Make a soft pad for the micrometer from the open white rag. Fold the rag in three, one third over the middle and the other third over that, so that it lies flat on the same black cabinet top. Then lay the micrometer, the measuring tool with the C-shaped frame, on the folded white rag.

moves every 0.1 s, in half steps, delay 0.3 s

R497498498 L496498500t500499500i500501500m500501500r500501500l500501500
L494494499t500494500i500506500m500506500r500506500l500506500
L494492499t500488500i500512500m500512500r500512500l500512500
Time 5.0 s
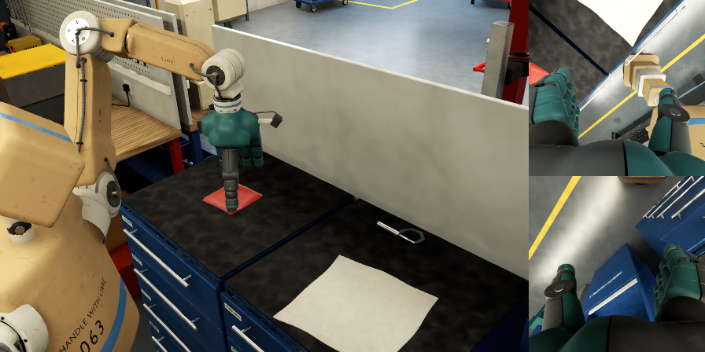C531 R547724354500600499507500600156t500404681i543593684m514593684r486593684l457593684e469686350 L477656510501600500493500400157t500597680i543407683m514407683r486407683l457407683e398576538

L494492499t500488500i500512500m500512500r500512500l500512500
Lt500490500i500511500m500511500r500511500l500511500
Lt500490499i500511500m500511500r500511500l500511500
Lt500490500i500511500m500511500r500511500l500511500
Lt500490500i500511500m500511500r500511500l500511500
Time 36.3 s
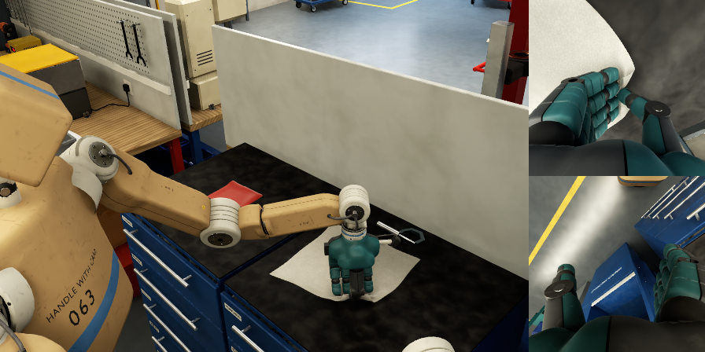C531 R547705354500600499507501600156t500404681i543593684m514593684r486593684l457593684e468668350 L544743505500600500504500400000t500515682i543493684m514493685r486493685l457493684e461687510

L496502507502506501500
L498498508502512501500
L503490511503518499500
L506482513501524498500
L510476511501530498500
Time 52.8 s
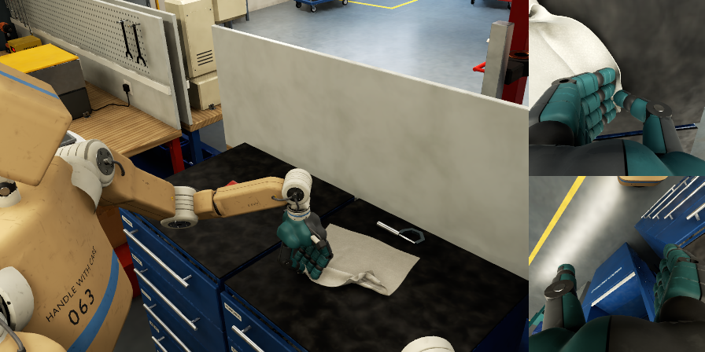C531 R547705354500600499507501600156t500404681i543593684m514593684r486593684l457593684e468668350 L513744530501600501413501451000t500507673i543487681m514487681r486487681l457487681e431693538

L501502503
hold
Lt500490496i500506498m500506498r500506498l500506498
hold
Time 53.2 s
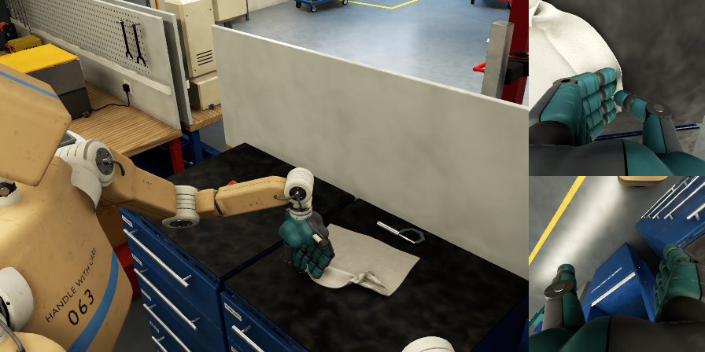C531 R547705354500600499507501600156t500404681i543593684m514593684r486593684l457593684e468668350 L514744531501600501413501451000t500508674i543488681m514488681r486488681l457488681e432693538

Lt500489496
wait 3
L497502501t500489495m500507498r500507498
L498498503498492499500i500507498l500507498
L500494504498484499500
L499486509499476502500
L501478510499470502500t500488495
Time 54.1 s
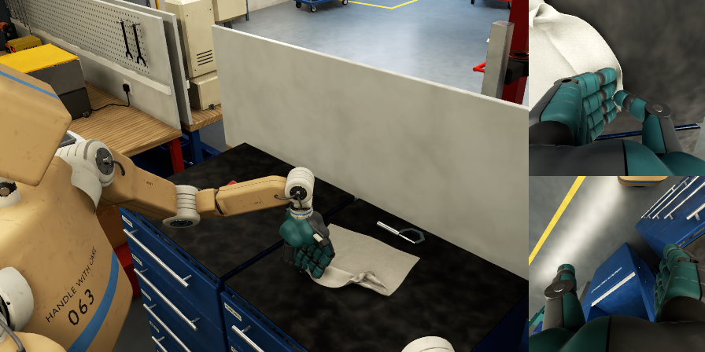C531 R547705354500600499507501600156t500404681i543593684m514593684r486593684l457593684e468668350 L514744531501600501413501451000t500508675i543488682m514488682r486488682l457488682e432693538

L503472511498468499500i500507497l500507497
L503472511498466499500m500507497r500507497
L505474512500464500500i500508497m500508497r500508497l500508497
L504478514500462500500
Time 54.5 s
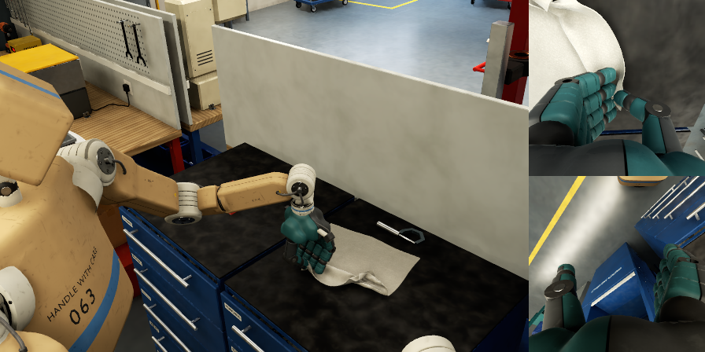C531 R547705354500600499507501600156t500404681i543593684m514593684r486593684l457593684e468668350 L515742533500600500422501437000t500508675i543488682m514488682r486488682l457488682e433691540

L505486519500464500500
L506496522500464500500
L506502522500464500500
L506504522500464500500
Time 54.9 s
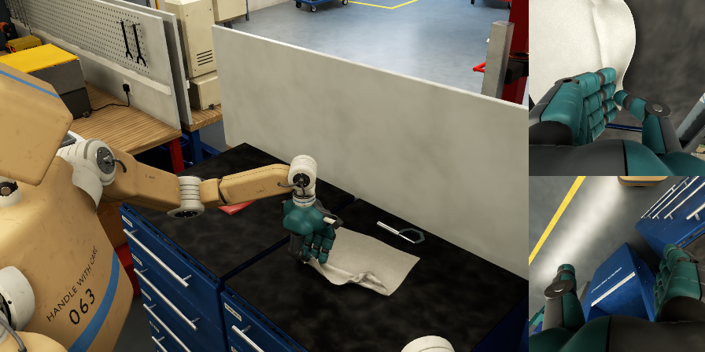C531 R547705354500600499507501600156t500404681i543593684m514593684r486593684l457593684e468668349 L517737536501600500442500419000t500508676i543488682m514488683r486488683l457488682e434687542

L505504524500466500500
L506504522501468498500
L504502516501474498500
L500500512501482498500
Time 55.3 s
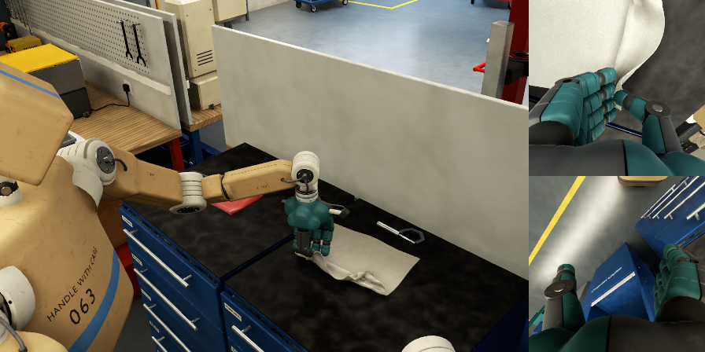C531 R547705354500600499507501600156t500404681i543593684m514593684r486593684l457593684e468668349 L518738541500600500463500407000t500508676i543488683m514488683r486488683l457488683e436685543

L499498506500490500500
hold
L498496496501500498500
hold
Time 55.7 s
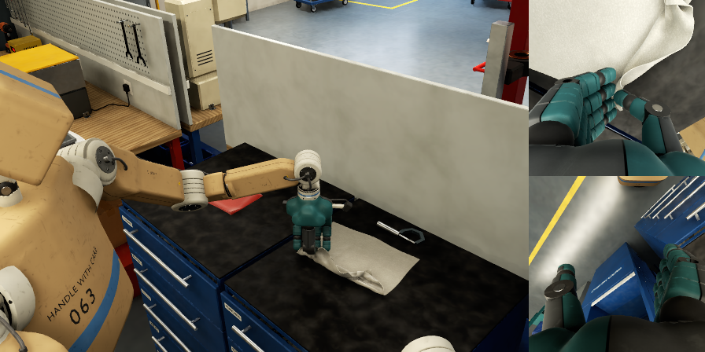C531 R547705354500600499507501600156t500404681i543593684m514593684r486593684l457593684e468668349 L520739546500600500485500401000t500508676i543488683m514488683r486488683l457488683e437684544

hold
hold
L501496503
L503496506
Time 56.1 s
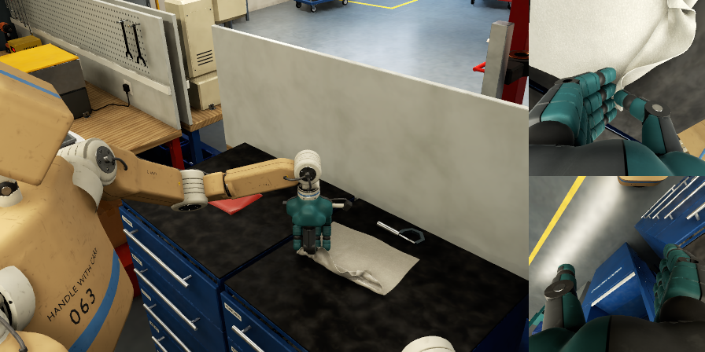C531 R547705354500600499507501600156t500404681i543593684m514593684r486593684l457593684e468668349 L520739546501600500486500401000t500508676i543488683m514488683r486488683l457488683e437684544

L504494509
L503494511
Lt500495497i500503498m500503498r500503498l500503498
Lt500509502i500494500m500494500r500494500l500494500
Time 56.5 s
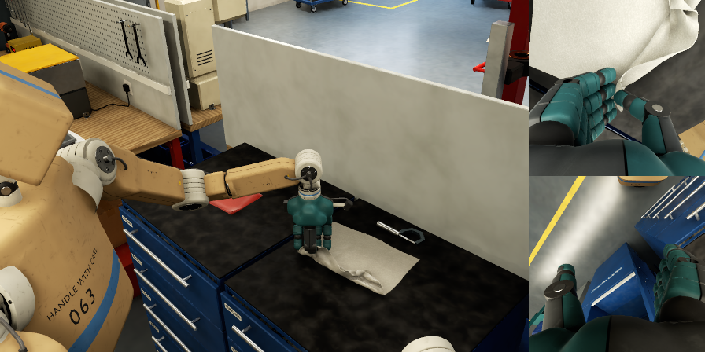C531 R547705354500600499507501600156t500404681i543593684m514593684r486593684l457593684e468668349 L521740547501600500486500401000t500508676i543488683m514488683r486488683l457488683e437684544

Lt500519505i500488501m500488501r500488501l500487501
Lt500522505i500488501m500487501r500487501
Lt500516504
Lm500496500r500496500
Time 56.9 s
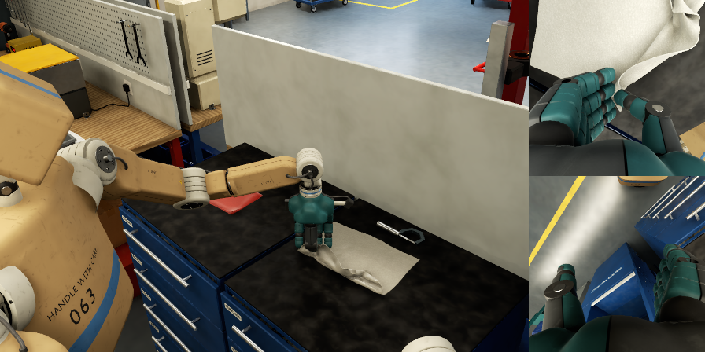C531 R547705354500600499507501600156t500404681i543593684m514593684r486593684l457593684e468668349 L522739549501600500486500401000t500510676i543486682m514486682r486486682l457486682e438683544

hold
Lt500504500i500498500m500498500r500498500l500498500
Lt500508500i500493500m500493500r500493500l500493500
Lt500512500i500489500m500489500r500489500l500489500
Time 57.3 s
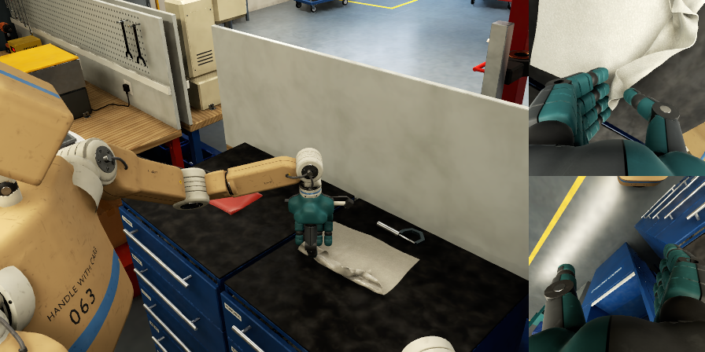C531 R547705354500600499507501600156t500404681i543593684m514593684r486593684l457593684e468668349 L522739548501600500486500401026t500527680i543475683m514475683r486475683l457475683e438683544

hold
Li500494500m500494500r500494500l500494500
hold
hold
hold
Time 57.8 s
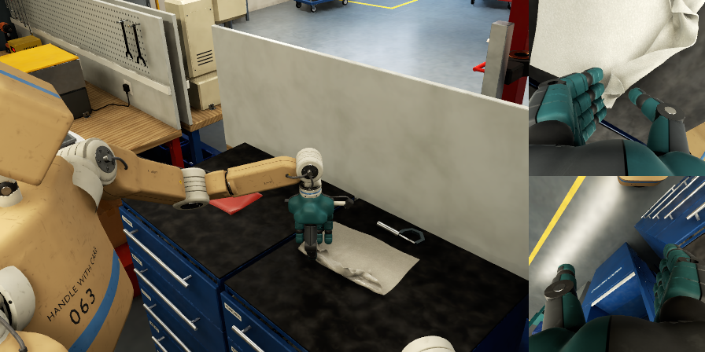C531 R547705354500600499507501600156t500404681i543593684m514593684r486593684l457593684e468668349 L522739548501600500486500401047t500537681i543465683m514465683r486465683l457465683e438683544

hold
L498496503504500500500
L501496510510500499500
L502494513513500498500
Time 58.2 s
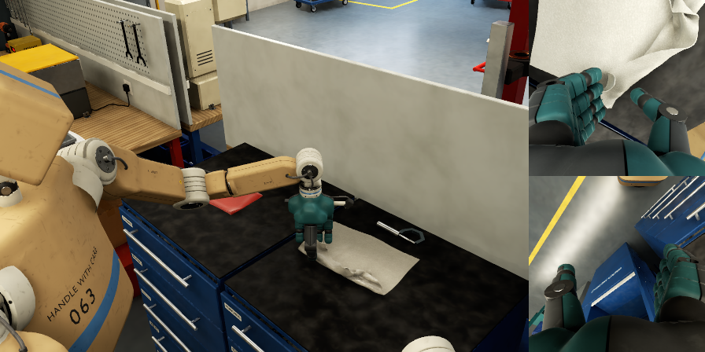C531 R547705354500600499507501600156t500404681i543593684m514593684r486593684l457593684e468668349 L522739548501600500486500401051t500540681i543463684m514463684r486463684l457463684e438683544

L502494515515500498500
L502494515515500498500
L503494518515500498500
L503492523517500499500
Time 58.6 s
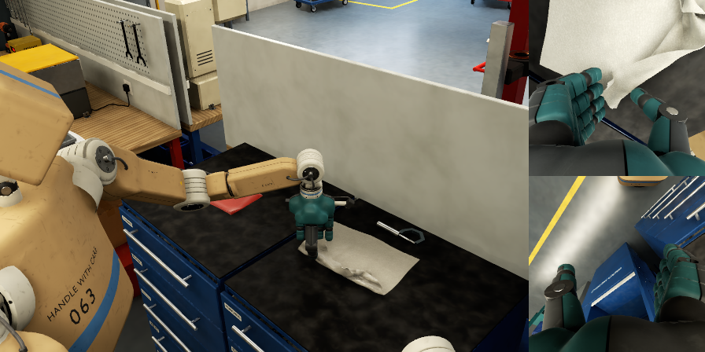C531 R547705354500600499507501600156t500404681i543593684m514593684r486593684l457593684e468668349 L522739551501600507486507401051t500540681i543463684m514463684r486463684l457463684e438684543

L505492524517500499500
L507492527515500498500
L508492530514500496500
L508492537
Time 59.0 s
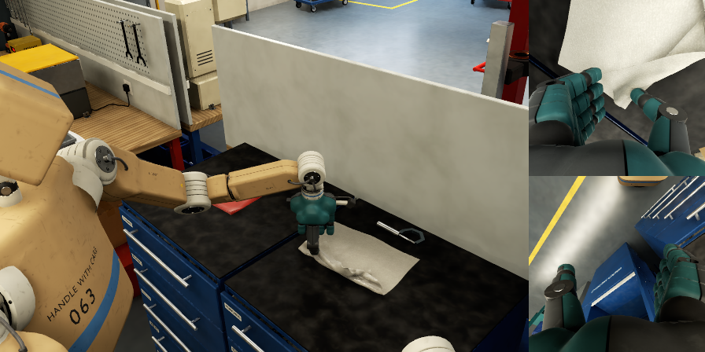C531 R547705354500600499507501600156t500404681i543593684m514593684r486593684l457593684e468668349 L524739555502598517486518403051t500540681i543463684m514463684r486463684l457463684e439685542

L509492540
L510486543
L508476537496500500500
L512458512487506502500
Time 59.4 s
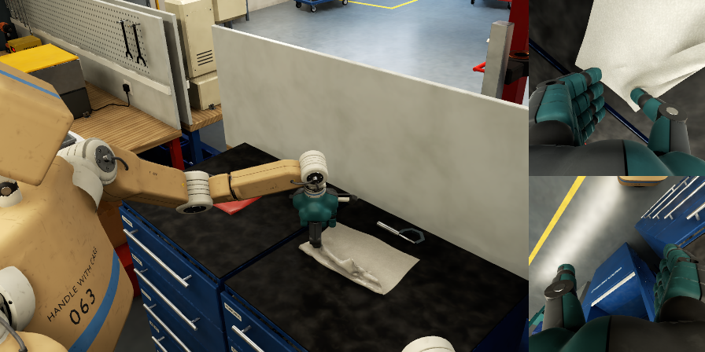C531 R547705354500600499507501600156t500404681i543593684m514593684r486593684l457593684e468668349 L526738564504596526486526405051t500540681i543463684m514463684r486463684l457463684e440684542

L515446479484512504500
L524454444484520504500
L530470422486528504500
L533480413488530505500
